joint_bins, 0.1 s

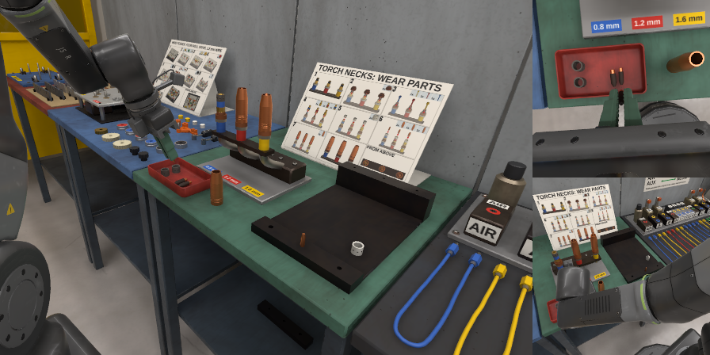R joints -44 27 101 -26 41 69, 486 238 95, 36 -5 -93, -12 -99 0, 7. Torso joints 413. Base. Camera 56 -346 390, 73 52 -45, 60 -80 5

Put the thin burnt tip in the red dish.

130 130 127 128 126 126 0 128 128 128 128
